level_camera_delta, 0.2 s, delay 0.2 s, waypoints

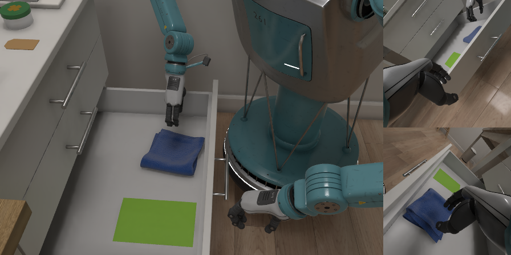R -50 812 864, 1 100 5, -25 5 -97, 44, tips 15 18 124, 21 76 125, 4 77 125. L 133 732 435, 0 100 0, 94 0 -34, 41, tips 15 -19 124, 21 -74 125, 4 -75 125. Camera 1227, 0 71 71, 100 1 0

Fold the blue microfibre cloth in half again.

R501508503496520500545t500477501i500523500m500523500 L499500500500500500501t500500500i500500500m500500500
